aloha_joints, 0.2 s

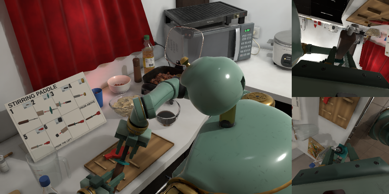R joints 92 11 -76 117 111 -120 21, 394 42 1128, 36 19 -91, -78 -48 -41, 40. L joints 21 42 -23 113 -81 70 -87, 391 94 1071, 1 -99 -12, 100 0 1, 26. Torso joints 380. Base. Camera -174 564 1801, 56 -65 -51, -79 -61 -8
[0.365, 0.725, -0.409, 1.976, -1.419, 1.228, -1.512, 0.24, 1.603, 0.197, -1.322, 2.034, 1.932, -2.103, 0.363, 0.36, 0.380, 0.000, 0.000, 0.000]

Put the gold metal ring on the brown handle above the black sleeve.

[0.363, 0.726, -0.408, 1.977, -1.419, 1.227, -1.513, 0.00, 1.672, 0.207, -1.312, 2.058, 2.008, -2.104, 0.396, 0.36, 0.380, 0.000, 0.000, 0.000]
